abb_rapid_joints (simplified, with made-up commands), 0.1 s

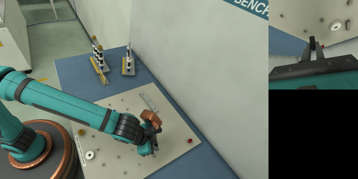R joints 52 5 102 15 36 -23, 565 -585 80, 49 -38 -78, 61 79 0, 16. Base. Camera 304 -654 701, 48 45 -75, 76 -64 10
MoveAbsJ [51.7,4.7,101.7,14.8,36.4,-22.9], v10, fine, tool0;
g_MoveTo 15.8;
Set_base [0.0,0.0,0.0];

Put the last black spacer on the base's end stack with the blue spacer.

MoveAbsJ [45.9,1.9,102.1,8.0,37.6,-12.3], v300, fine, tool0;
g_MoveTo 0.0;
Set_base [-0.1,-0.2,0.0];
